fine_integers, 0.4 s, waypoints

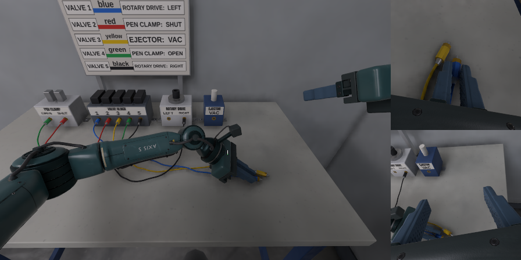R 453 -271 1117, 79 22 -57, 27 -96 1, 75. L 436 -156 867, -13 -81 -57, -99 16 -1, 12. Base. Head 0 38. Camera 116 0 1283, 79 0 -62, 0 -100 0
45305,-27121,111688,-26520,-3699,-13973,7510,43578,-15637,86713,14839,-17547,7801,1218,0,0,0,-1,6646

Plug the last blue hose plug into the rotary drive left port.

45303,-27125,111689,-26521,-3698,-13974,7510,44733,-14115,90307,16304,-16561,8543,0,20,-1,-3,-3,6646
